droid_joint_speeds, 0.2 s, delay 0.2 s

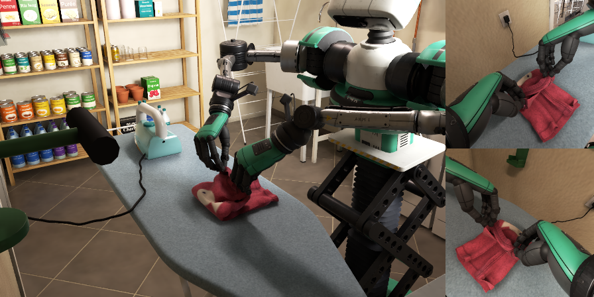R joints 97 56 -95 116 70 -44 54, 506 -64 954, -7 34 -94, 94 34 5, 0, tips 16 43 122, 22 57 125, 5 55 124, -12 51 122, -28 53 109. L joints 102 53 -100 115 71 -43 58, 500 46 955, -9 -34 -94, -94 34 -4, 0, tips 16 -45 122, 21 -58 125, 4 -54 124, -12 -52 121, -28 -54 109. Torso joints 238. Base. Camera 963 750 1388, -45 -80 -38, -87 50 -2

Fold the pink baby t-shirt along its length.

[-0.20, 0.19, -0.02, 0.28, -0.78, 0.24, 0.43, 1.00, 0.000, 0.000, 0.000, 0.000, 0.000, 0.000, 0.000, 0.000, 0.000, 0.000, 0.000, 0.000, 0.000, 0.000, 0.000, -0.09, 0.17, -0.13, 0.28, -0.79, 0.23, 0.49, 1.00, 0.000, 0.000, 0.000, 0.000, 0.000, 0.000, 0.000, 0.000, 0.000, 0.000, 0.000, 0.000, 0.000, 0.000, 0.000, 0.002, 0.000, 0.000, 0.00]
